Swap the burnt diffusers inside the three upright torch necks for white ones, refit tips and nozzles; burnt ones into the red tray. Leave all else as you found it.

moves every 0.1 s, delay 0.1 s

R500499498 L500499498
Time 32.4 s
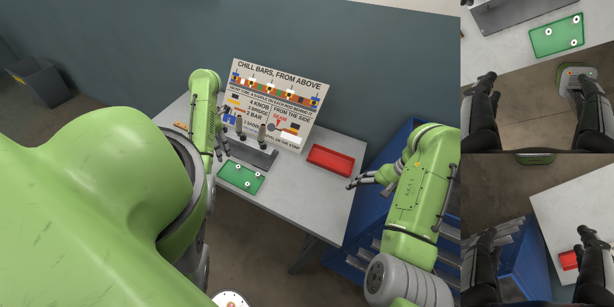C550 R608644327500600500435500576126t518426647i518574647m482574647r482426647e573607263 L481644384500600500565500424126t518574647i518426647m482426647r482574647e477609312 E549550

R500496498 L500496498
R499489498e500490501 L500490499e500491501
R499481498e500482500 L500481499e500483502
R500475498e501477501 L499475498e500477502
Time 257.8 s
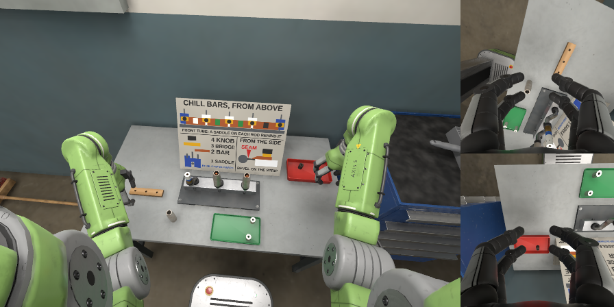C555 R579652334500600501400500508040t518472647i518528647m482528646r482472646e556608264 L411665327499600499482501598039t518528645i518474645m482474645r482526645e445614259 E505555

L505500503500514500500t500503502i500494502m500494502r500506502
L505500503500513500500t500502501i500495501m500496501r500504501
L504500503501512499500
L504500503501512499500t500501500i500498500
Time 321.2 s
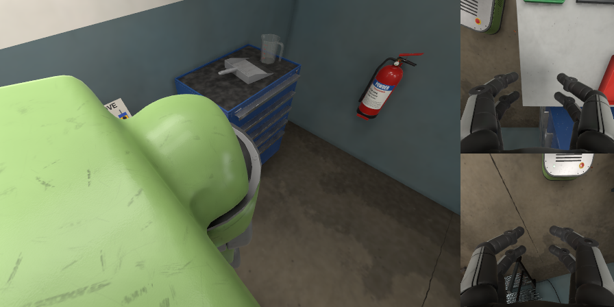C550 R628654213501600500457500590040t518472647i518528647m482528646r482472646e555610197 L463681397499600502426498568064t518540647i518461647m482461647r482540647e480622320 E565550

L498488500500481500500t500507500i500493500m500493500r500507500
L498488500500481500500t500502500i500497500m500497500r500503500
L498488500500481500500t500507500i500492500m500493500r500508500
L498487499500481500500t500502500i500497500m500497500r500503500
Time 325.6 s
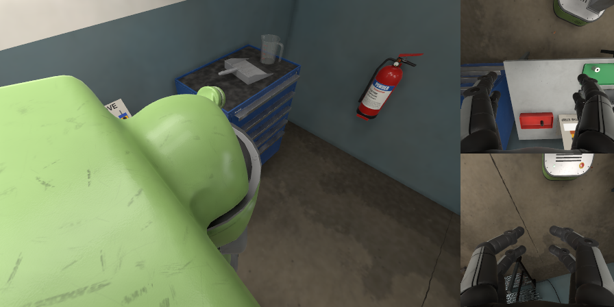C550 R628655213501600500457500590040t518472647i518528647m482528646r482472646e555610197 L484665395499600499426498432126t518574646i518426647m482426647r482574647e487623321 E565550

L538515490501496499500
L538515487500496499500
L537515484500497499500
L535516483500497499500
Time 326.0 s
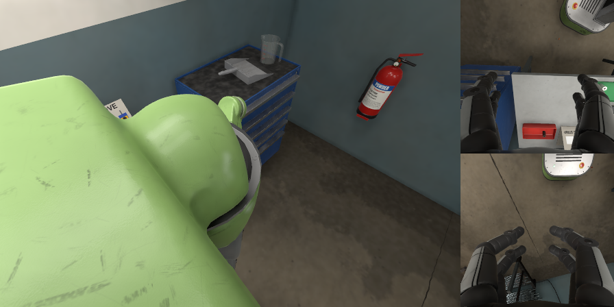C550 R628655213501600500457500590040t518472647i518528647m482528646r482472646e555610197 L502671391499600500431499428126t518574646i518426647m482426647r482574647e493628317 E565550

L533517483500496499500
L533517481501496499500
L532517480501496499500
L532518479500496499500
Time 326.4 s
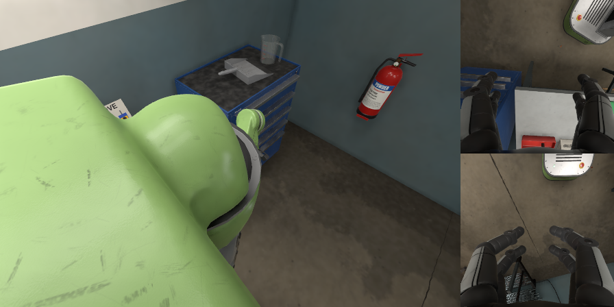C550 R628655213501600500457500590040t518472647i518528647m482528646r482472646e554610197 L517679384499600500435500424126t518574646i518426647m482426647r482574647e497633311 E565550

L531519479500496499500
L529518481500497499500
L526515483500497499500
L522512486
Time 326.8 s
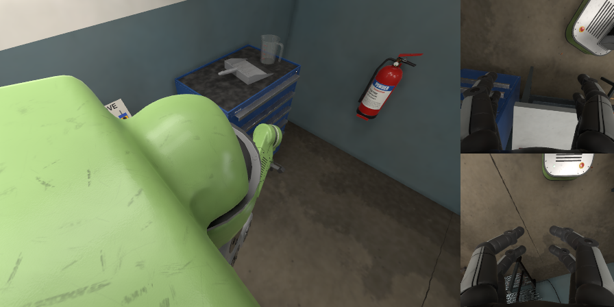C550 R628655213501600500457500590040t518472647i518528647m482528646r482472646e554610197 L531687375500600500440500420126t518574646i518426647m482426647r482574647e499637305 E565550

L517510489500498500500
L511506493
L506503495
L502501497
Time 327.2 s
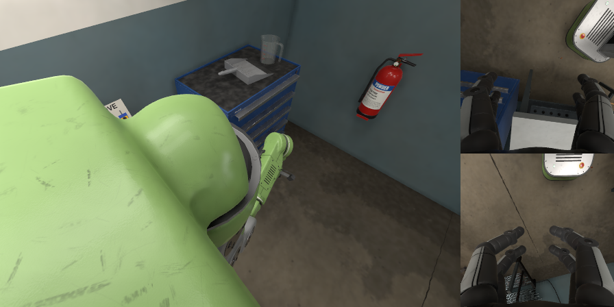C550 R628655213501600501457500590040t518472647i518528647m482528646r482472646e554610197 L539692370499600500442500418126t518574646i518426647m482426647r482574647e501638304 E565550

hold
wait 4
L499499500
hold
hold
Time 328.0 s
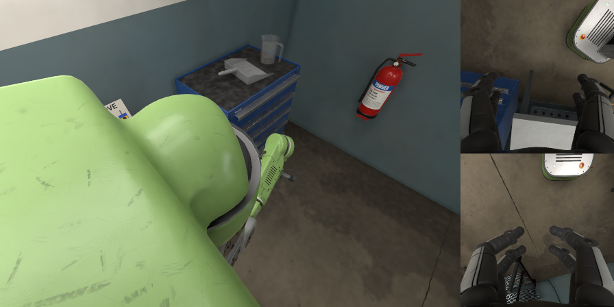C550 R628655213501600501457500590040t518472647i518528647m482528646r482472646e554610197 L539692370500600500442500419126t518574646i518426647m482426647r482574647e501639303 E565550

L500500500
hold
hold
hold
L501500498500502499500
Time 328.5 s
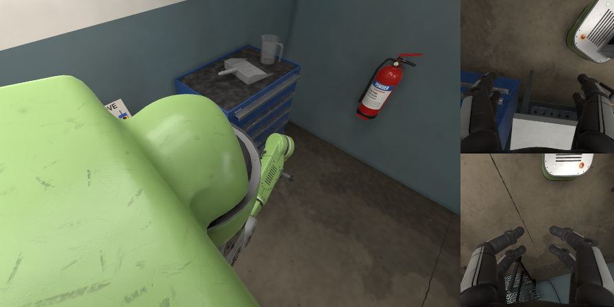C550 R628655213501600501457500590040t518472647i518528647m482528646r482472646e554610197 L539693370500600500442500419126t518574646i518426647m482426647r482574647e501639304 E565550

L502500497500503499500
L503501496500505500500
L505502495501506500500
L506503495501507500500
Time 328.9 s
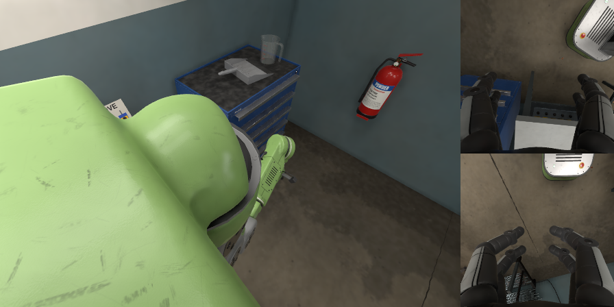C550 R628655213501600501457500590040t518472647i518528647m482528646r482472646e554610197 L541693369500600500437500422126t518574646i518426647m482426647r482574647e501639303 E565550

L507504494500509500500
L508504494500511500500
L509504493500512500500
L511505493500513500500
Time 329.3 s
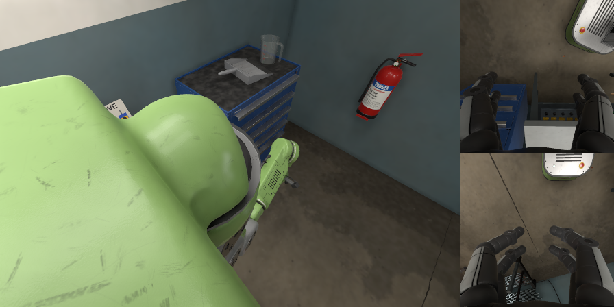C550 R628655213501600501457500590040t518472647i518528647m482528646r482472646e554610197 L544695367500600501427500432126t518574646i518426647m482426647r482574647e502639302 E565550

L512506492500514499500
L513507491500516499500
L514509490500517500500
L515509490500518500500
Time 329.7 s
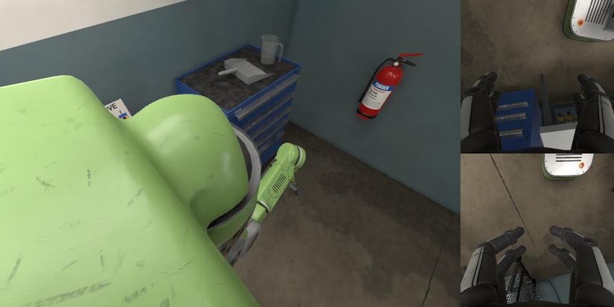C550 R628655213501600501457500590040t518472647i518528647m482528646r482472646e554610197 L550699363500600500413500450126t518574646i518426647m482426647r482574647e503639301 E565550

L515508490500518500500
L514508490500518499500
L514508490500518499500
L514509489500518500500
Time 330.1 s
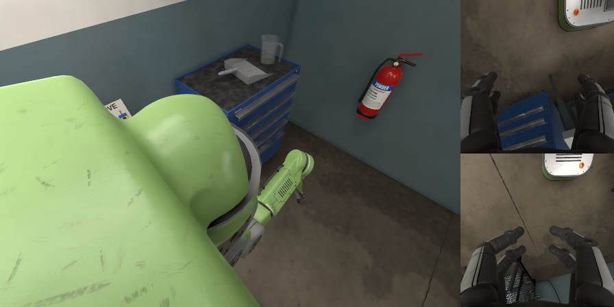C550 R628655213501600501457500590040t518472647i518528647m482528646r482472646e554610197 L557703359500600500403500476126t518574646i518426647m482426647r482574647e505639301 E565550

L514508488500519500500
L514508488500519499500
L514508488500518499500
L514508487500518499500
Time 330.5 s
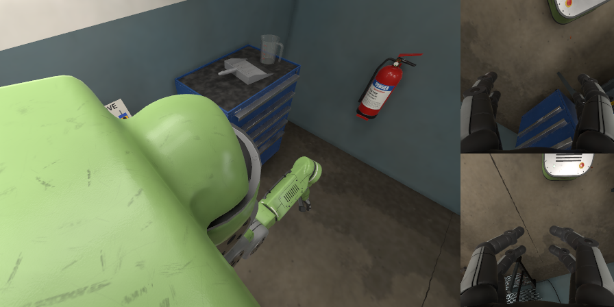C550 R628655213501600501457500590040t518472647i518528647m482528646r482472646e554610197 L564707354500600500400500505126t518574646i518426647m482426647r482574647e507639301 E565550

L513508487500518500500
L512508487500518500500
L512508486500518499500
L511508486500518499500
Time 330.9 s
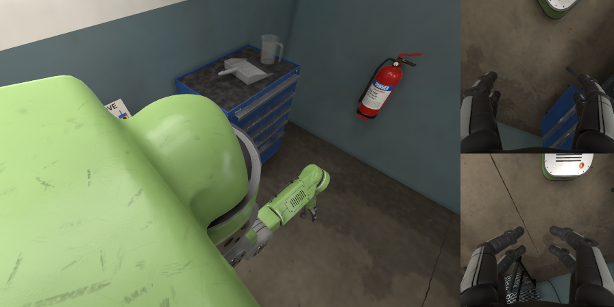C550 R628655213501600501457500590040t518472647i518528647m482528646r482472646e554610197 L570711349500600500405500532126t518574646i518426647m482426647r482574647e510639300 E565550

L511508485500519500500
L510508484500519500500
L509508484500518499500
L509507484500518499500
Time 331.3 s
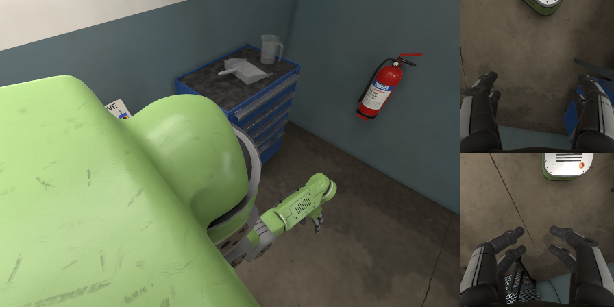C550 R628655213501600501457500590040t518472647i518528647m482528646r482472646e554610197 L575715342500600500418500557126t518574646i518426647m482426647r482574647e512639298 E565550

L508507484500518500500
L507507483500518500500
L507507483500518499500
L506507483500518499500
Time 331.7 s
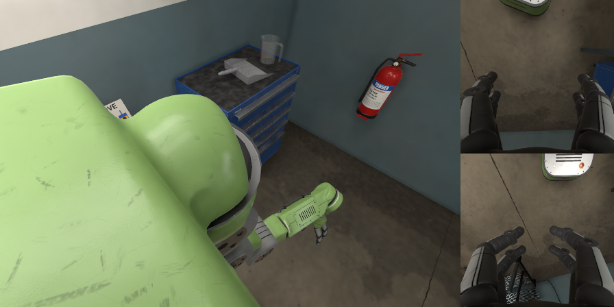C550 R628655213501600501457500590040t518472647i518528647m482528646r482472646e554610197 L578718335500600500437500578126t518574646i518426647m482426647r482574647e513639297 E565550

L506507482500518500500
L507508482500518500500
L508508483500518499500
L507508481499519500500
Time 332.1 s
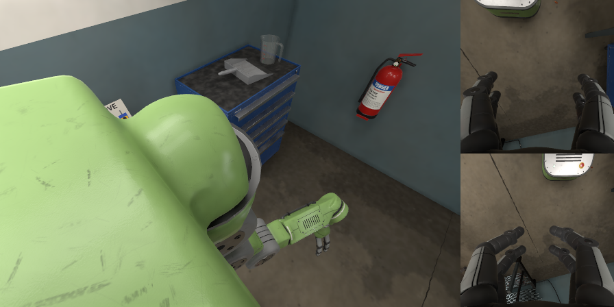C550 R628655213501600501457500590040t518472647i518528647m482528646r482472646e554610197 L582722327500600500461500592126t518574646i518426647m482426647r482574647e514640295 E565550

L506507481500518500500
L506506483500517499500
L505507484500516499500
L505506486500515500500
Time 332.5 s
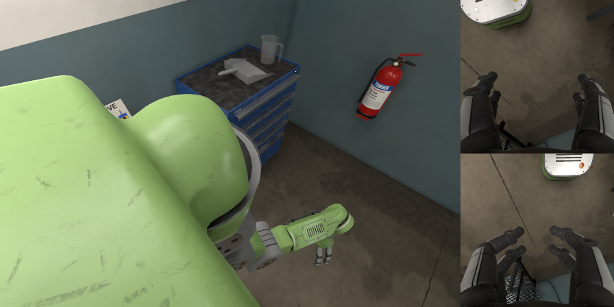C550 R628655213501600501457500590040t518472647i518528647m482528646r482472646e554610197 L585725319500600500487500599126t518574646i518426647m482426647r482574647e515640293 E565550

L505505487500514500500
L504504488499512500500
L504504489499511500500
L503503491500509499500
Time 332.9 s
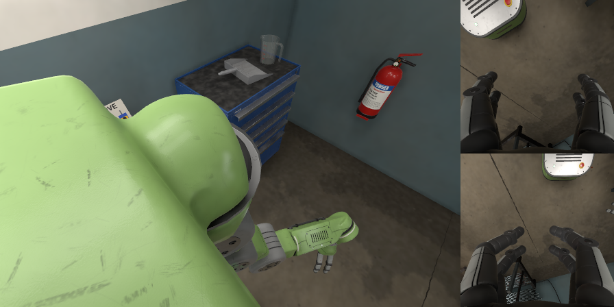C550 R628655213501600501457500590040t518472647i518528647m482528646r482472646e554610197 L587728314500600499507501600126t518574646i518426647m482426647r482574647e517639292 E565550

L502503492500508499500
L501502493500507500500
L501501495500505500500
L500501496500503500500
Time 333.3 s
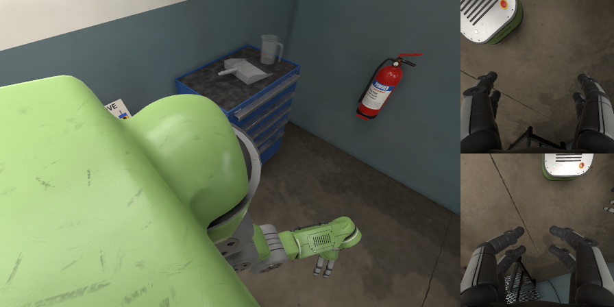C550 R628655213501600501457500590040t518472647i518528647m482528646r482472646e554610197 L588729310500600500519500598126t518574646i518426647m482426647r482574647e519639291 E565550

L500500497500502500500
hold
hold
hold
B502500500
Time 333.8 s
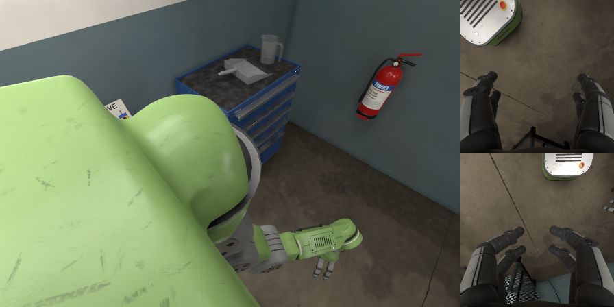C550 R627655213501600501457500590040t518472647i518528647m482528646r482472646e554610197 L589729309500600500522500598126t518574646i518426647m482426647r482574647e519639290 E565550

B507500500
L500500500 B513500500
B521500500
B528499500
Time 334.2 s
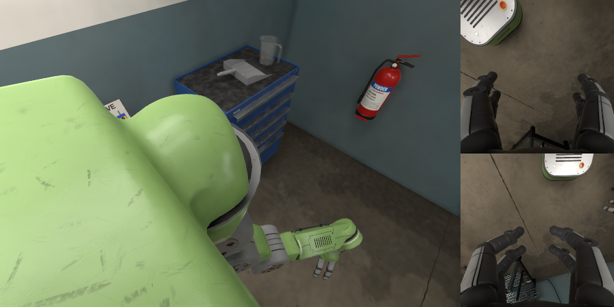C550 R628655213501600501457500590040t518472647i518528647m482528646r482472646e555610197 L590729310500600500522500598126t518574646i518426647m482426647r482574647e520639291 E565550

B534499500
B540500500
B545500500
B548499500
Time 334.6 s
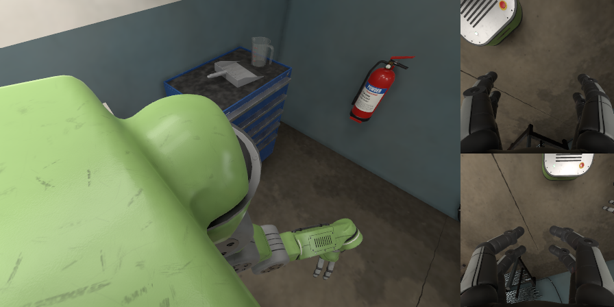C550 R628655213501600501457500590040t518472647i518528647m482528646r482472646e552610197 L589729310500600500522500598126t518574646i518426647m482426647r482574647e518639290 E565550

B551499500
B554499500
B555499501
B555499501
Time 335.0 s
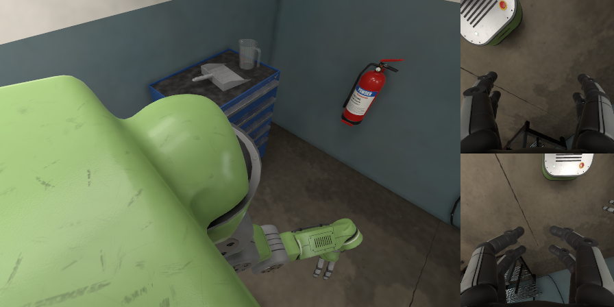C550 R628655213501600501457500590040t518472647i518528647m482528646r482472646e552610196 L589729310500600500522500598126t518574646i518426647m482426647r482574647e517639289 E565550

B555500500
B553500500
B550499500
B546499500
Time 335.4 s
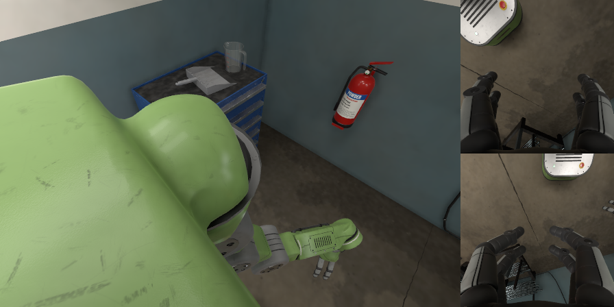C550 R627656213501600501457500590040t518472647i518528647m482528646r482472646e551610196 L588730309500600500522501598126t518574646i518426647m482426647r482574647e516639289 E565550

B543500500
B537500500
B531499500
B524499500
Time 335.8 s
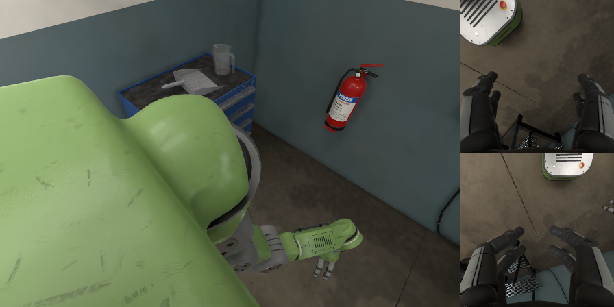C550 R627656213501600501457500590040t518472647i518528647m482528646r482472646e551610196 L588730309500600500522501598126t518574646i518426647m482426647r482574647e516639289 E565550

B517500500
B510500500
hold
B500500504
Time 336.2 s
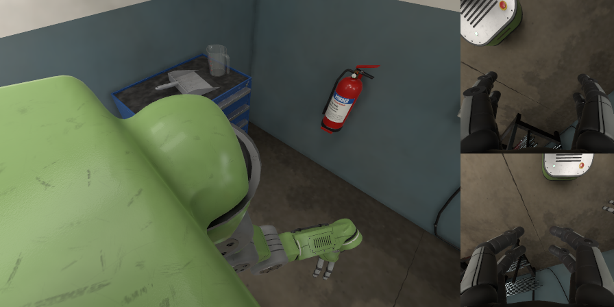C550 R627655212501600501457500590040t518472647i518528647m482528646r482472646e552610197 L588730309500600500522501598126t518574646i518426647m482426647r482574647e517639290 E565550

B500500509
B500500515
B500500521
B500500527
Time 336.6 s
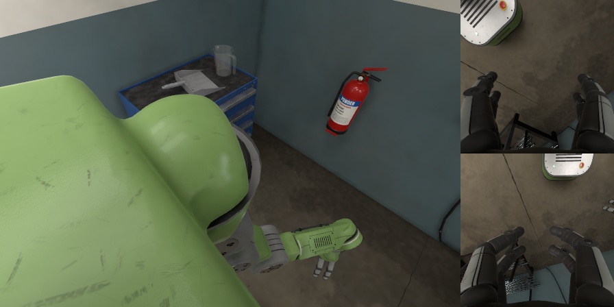C550 R628655213501600501457500590040t518472647i518528647m482528646r482472646e554610197 L589729310500600500522500598126t518574646i518426647m482426647r482574647e520639291 E565550

B500500532
B500500537
B500500542
B500500547
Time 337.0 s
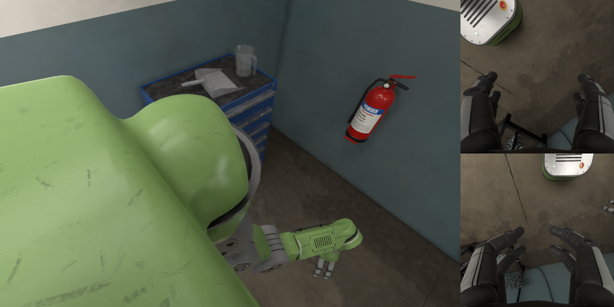C550 R627655213501600501457500590040t518472647i518528647m482528646r482472646e553610196 L588729309500600500522500598126t518574646i518426647m482426647r482574647e520639290 E565550

B500500552
B500500557
B500500561
B500500565
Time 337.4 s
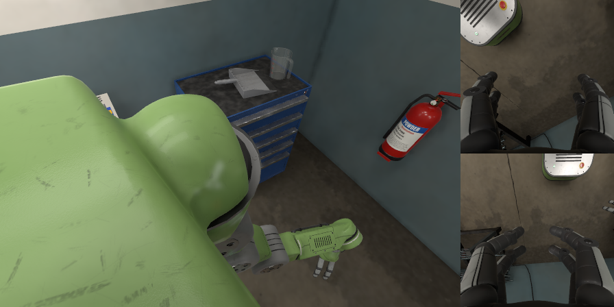C550 R628655213501600501457500590040t518472647i518528647m482528646r482472646e553610196 L589729310500600500522500598126t518574646i518426647m482426647r482574647e521639290 E565550

B500500568
B500500571
B500500575
B500500578
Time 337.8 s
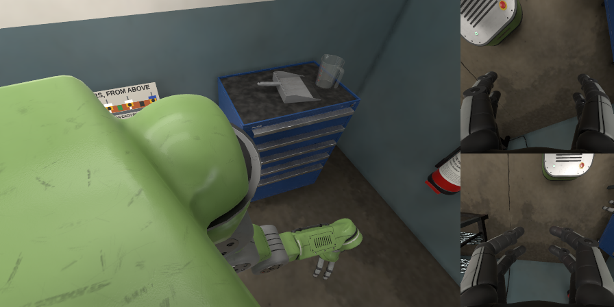C550 R627655213501600501457500590040t518472647i518528647m482528646r482472646e553610195 L589729309500600500522501598126t518574646i518426647m482426647r482574647e521639290 E565550

B500500580
B500500581
B500500582
B500500584
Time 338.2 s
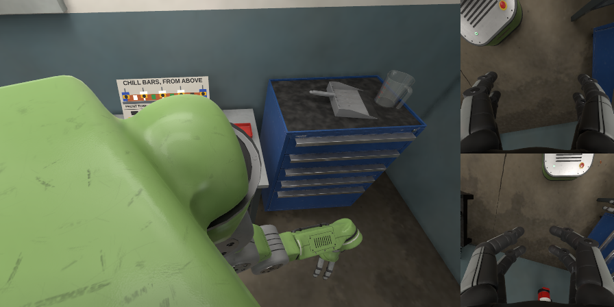C550 R627655213501600500457500590040t518472647i518528647m482528646r482472646e553610195 L589729309500600499522501598126t518574646i518426647m482426647r482574647e521639289 E565550

B500500585
B500500585
B500500586
B500500585
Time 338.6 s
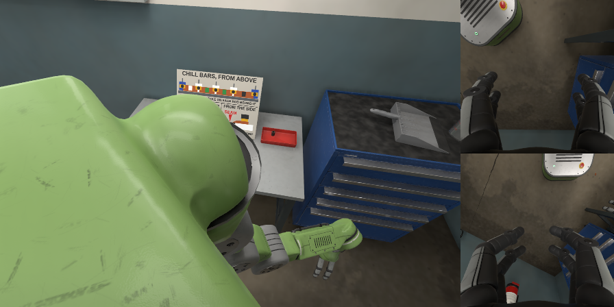C550 R627655213501600501457500590040t518472647i518528647m482528646r482472646e553610195 L589729309500600499522501598126t518574646i518426647m482426647r482574647e521639289 E565550

B500500583
B500500582
B500500581
B500500579
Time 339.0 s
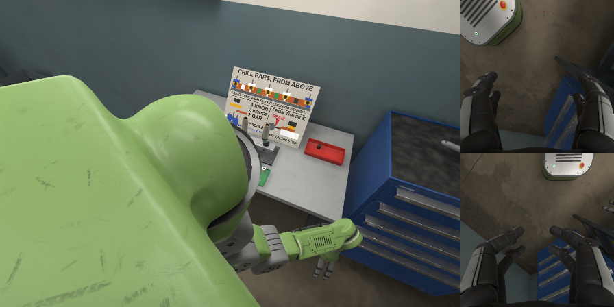C550 R627655213501600500457500590040t518472647i518528647m482528646r482472646e553610195 L589729309500600499522501598126t518574646i518426647m482426647r482574647e521639289 E565550

B500500576
B500500573
B500500571
B500500568
